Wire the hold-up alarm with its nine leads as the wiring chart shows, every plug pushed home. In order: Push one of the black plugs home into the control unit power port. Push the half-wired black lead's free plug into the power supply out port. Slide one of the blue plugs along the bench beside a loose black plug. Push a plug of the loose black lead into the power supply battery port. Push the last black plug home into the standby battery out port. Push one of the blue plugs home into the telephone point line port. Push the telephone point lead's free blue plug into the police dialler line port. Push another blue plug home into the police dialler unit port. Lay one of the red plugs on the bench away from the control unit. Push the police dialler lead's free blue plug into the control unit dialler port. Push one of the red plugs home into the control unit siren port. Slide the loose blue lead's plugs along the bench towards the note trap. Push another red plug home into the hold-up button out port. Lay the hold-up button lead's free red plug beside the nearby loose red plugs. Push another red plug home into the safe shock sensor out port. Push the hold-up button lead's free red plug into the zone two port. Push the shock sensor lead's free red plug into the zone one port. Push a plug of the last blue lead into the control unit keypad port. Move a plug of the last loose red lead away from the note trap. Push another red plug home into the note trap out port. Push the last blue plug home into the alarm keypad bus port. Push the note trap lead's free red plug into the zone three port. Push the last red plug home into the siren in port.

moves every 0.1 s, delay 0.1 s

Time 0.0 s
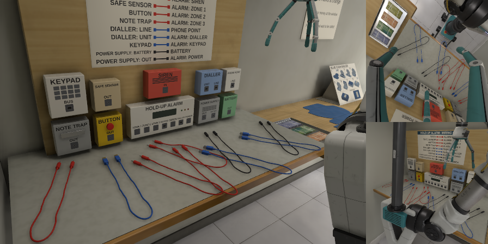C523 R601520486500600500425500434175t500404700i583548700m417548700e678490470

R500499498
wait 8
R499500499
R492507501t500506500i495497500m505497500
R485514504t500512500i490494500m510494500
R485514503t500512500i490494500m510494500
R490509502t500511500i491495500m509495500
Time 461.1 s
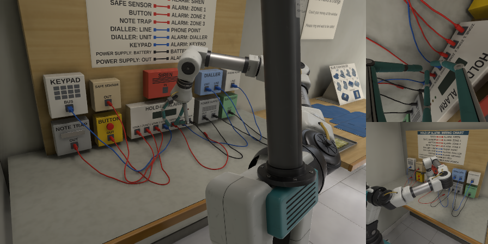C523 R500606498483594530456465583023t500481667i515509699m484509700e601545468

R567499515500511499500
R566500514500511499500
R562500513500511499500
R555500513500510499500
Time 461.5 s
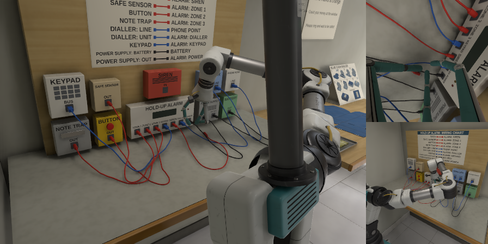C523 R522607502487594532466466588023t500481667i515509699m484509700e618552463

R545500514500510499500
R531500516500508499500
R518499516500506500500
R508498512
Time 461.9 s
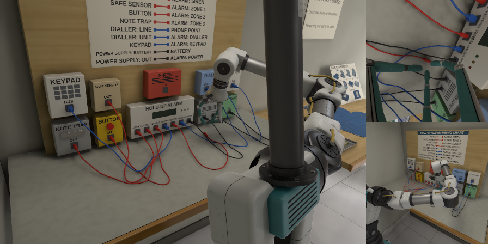C523 R534607507490594533474466590023t500481667i515509699m484509700e626557460

hold
hold
hold
hold
hold
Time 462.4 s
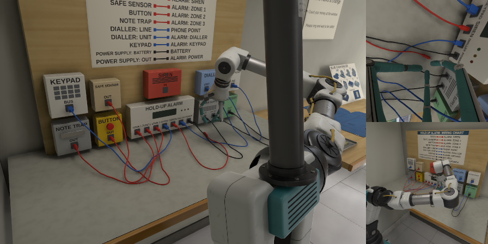C523 R535607509491594533476466591023t500481667i515509699m484509700e626557460

R497512499e499500500
R494525499
R493536499
R493537499
R495532500
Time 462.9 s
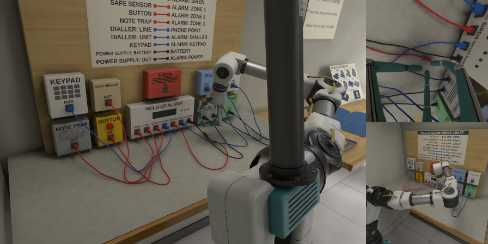C523 R533615509491594533475466591023t500481667i515509699m484509700e625558461

R497523500
R499513499
hold
hold
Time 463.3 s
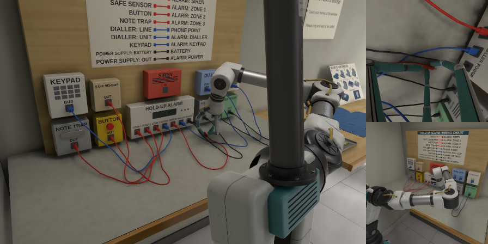C523 R533623510491594533476466591023t500481667i515509699m484509700e625560461

hold
hold
Ri494497500m506497500
hold
Ri494496500m506496500
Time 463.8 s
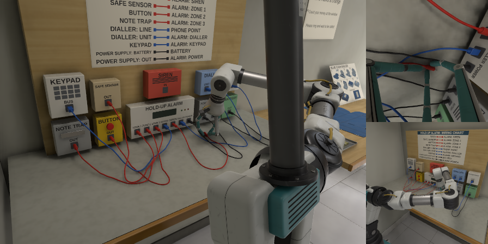C523 R533623510491594533476466591018t500481667i511507700m488508700e625560461

Ri495497500m506496500
Ri494496500m506495500
Ri493496499m507495499
Ri490495497m509494497
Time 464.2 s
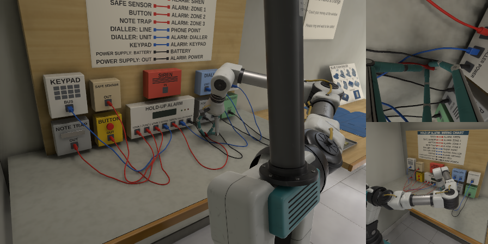C523 R532622510491594533476466591016t500481667i510505701m489506701e625560461

Ri489496496m511494496
Rm512494496
Ri489498496m512495496
Ri489499496m512496496
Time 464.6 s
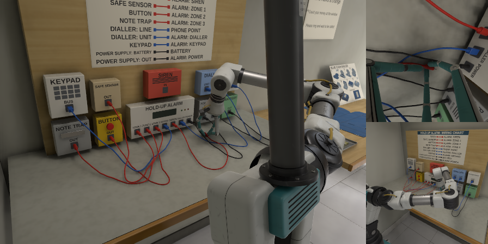C523 R532622510491594533476466591015t500481667i509504701m489505701e625560461

Ri488501496
Rm510496497
Ri487502496
R500492499
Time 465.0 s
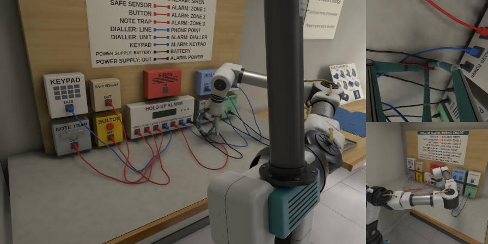C523 R532622510491594533476466591015t500481667i509505700m489505701e625560461

R500478499
R498459498500499500500
R493441495501498500500i500495499e491482501
R487432490500495499500i501491499m511498497e484475503
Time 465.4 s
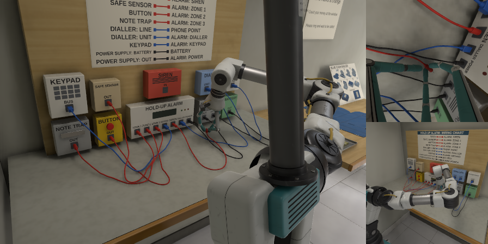C523 R532613510490594533475466591015t500481667i508507700m488502701e624557461

R478430485500492499500i499489498m510498497e478470504
R470432480500490499500i493492496m508498497e475468504
R464435478500489500500i487497496
R460437476500488500500i485502496
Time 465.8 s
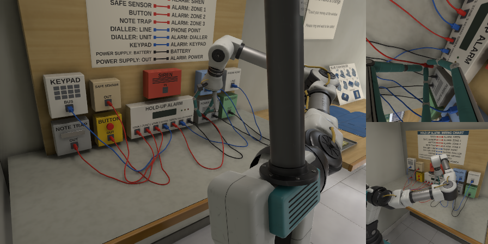C523 R523591505488594532466466588014t500481667i512497699m492501700e616547463

R458439475500488500500
R456442475500488500500
R455446476501488500500e460469499
R455459482501489500500e461474499
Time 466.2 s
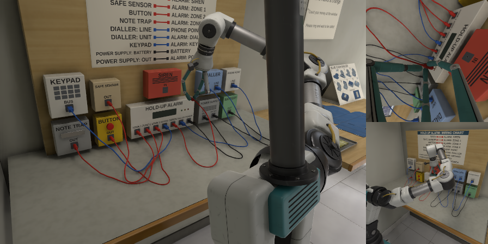C523 R509573498484594530454466582013t500481667i509501699m489501700e603536464

R456479491500492500500e465483500
R461498499500494500500
R468511504
R478512505
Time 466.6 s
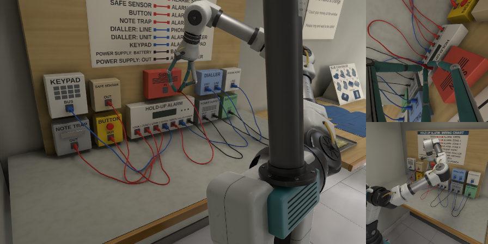C523 R496569497482594528448467578013t500481667i509501699m489501700e592531464

R488507503
hold
R499500499501500501500
hold
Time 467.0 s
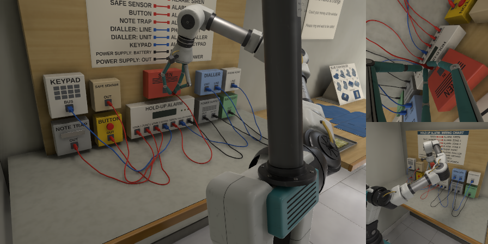C523 R493571498482594529448466578013t500481667i509501699m489501700e590531465

R500499498
hold
hold
R494499506497503498500
R490499512495505497500
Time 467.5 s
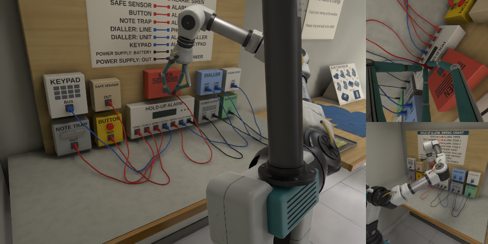C523 R493571498481594529448466578013t500481667i509501699m489501700e590531465

R488500514
R491500510
R495498505
R497498503
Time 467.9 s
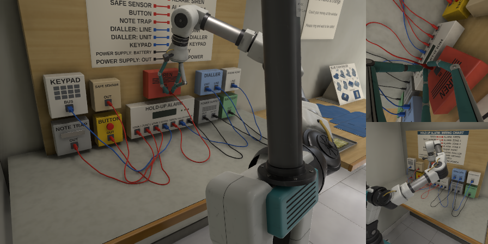C523 R490571502485596525450471582013t500481667i509501699m489501700e584531465

R497499503
R497499503
hold
hold
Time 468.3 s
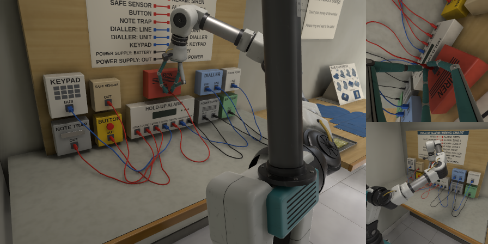C523 R489571504485596525451470582013t500481667i509500699m489501700e583531465

hold
hold
R499499500
R498498501
R497498503
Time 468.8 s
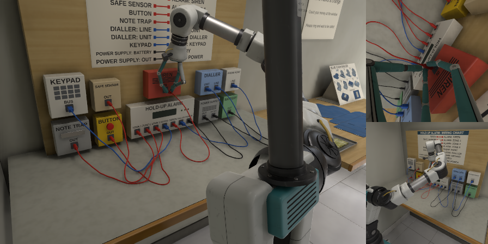C523 R489571504485595525450470582013t500481667i509500699m489500700e582531465

R496498504
R496498504
R496498504
hold
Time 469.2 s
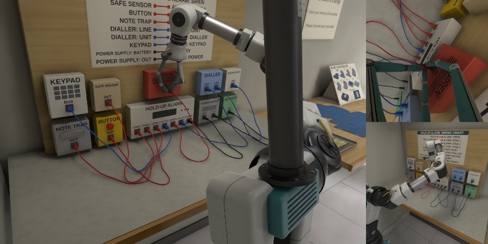C523 R488571505485596525450471582013t500481667i508498698m488499700e581531466

Ri500509502
Ri502512503m511500497
Ri503512503m510499497
Ri500510502
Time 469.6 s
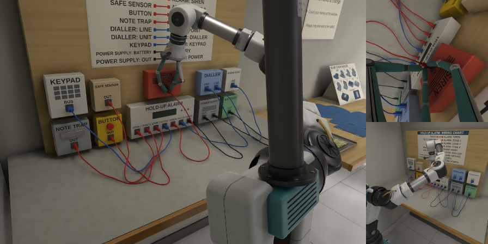C523 R488571506485596525450470582014t500481667i511506700m492498699e581531466

Ri495506500m507499498
Ri491502498
R500499497
R502500494
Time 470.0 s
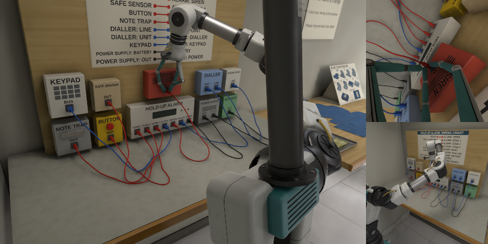C523 R487571506485595526450470581014t500481667i510508701m492498699e581531466

R503500493
R503500494
hold
hold
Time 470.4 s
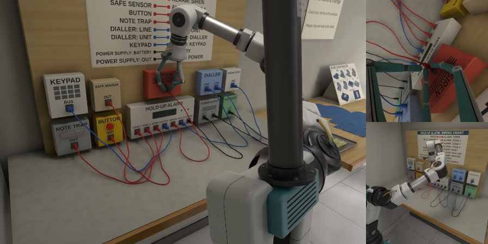C523 R488571505484595526450470581016t500481667i510512701m491501700e582531466

Ri502501500m497502500
Ri504502500m495503499
Ri505503500
Ri503502500m495503499
Ri501498499m496504500
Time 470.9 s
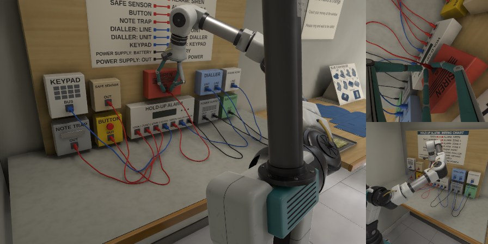C523 R488571504485595526450470582023t500481667i514515701m487504699e582531466

Ri500495499m498504501
hold
Ri501497499
hold
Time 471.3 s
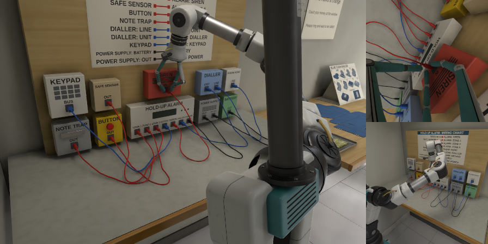C523 R488571505485595525451470582024t500481667i515509700m484508700e582531466

hold
R505501491502498501500
R510504484504496503500
R510504484504496503500
R507502489503497502500i500499500
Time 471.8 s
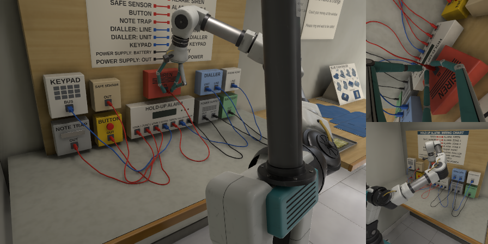C523 R490572502482594528449467579024t500481667i515509700m484508700e587532466

hold
hold
R500498498
hold
R500498498
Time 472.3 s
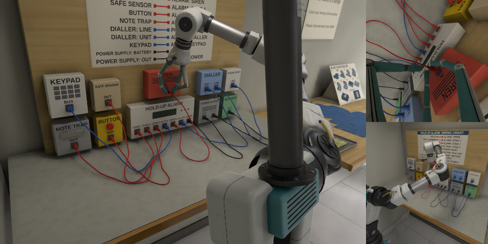C523 R491573501481594529448466578024t500481667i515509700m484508700e588533466

hold
R500498498
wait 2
Ri490494497m511495497
hold
Ri490495498m510495498
Ri491496498m509495498
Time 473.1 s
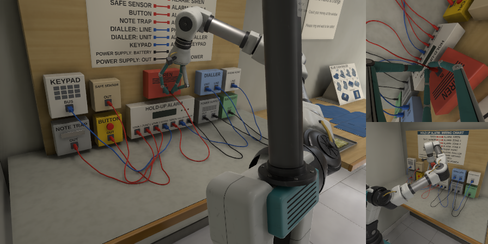C523 R491572501481594529448466578012t500481667i508504698m492505698e588532466

Ri491496498m509495498
Ri489496497m511495497
Ri487496495m513494495
Ri486496495m513495495
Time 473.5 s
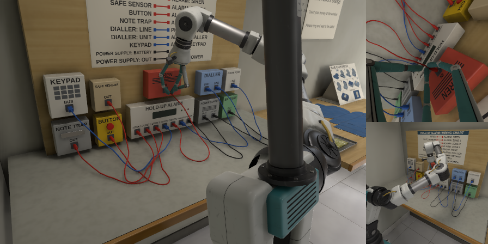C523 R491572501481594529448466578010t500481667i507503698m493503699e588532466

R500499498m514496495
Ri485497495
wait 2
R499497500
R497496502
R495495505
R494495508e494497499
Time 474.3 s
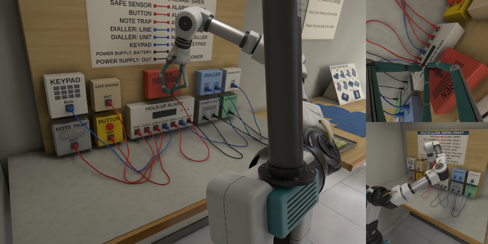C523 R490572501481594529448466578009t500481667i506501698m492501699e587532466

R493495511
R492496512
R490496513
R489498513i495508499m507507499
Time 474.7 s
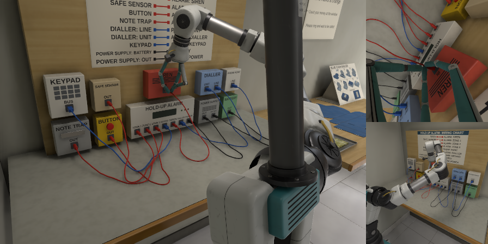C523 R489571504482594528448466578012t500481667i505493697m493493697e585531465

R491499512i497508500m505508500
R493500510i498510501m504510501
Ri499513503m502513502
R496499508i495511501m506511501
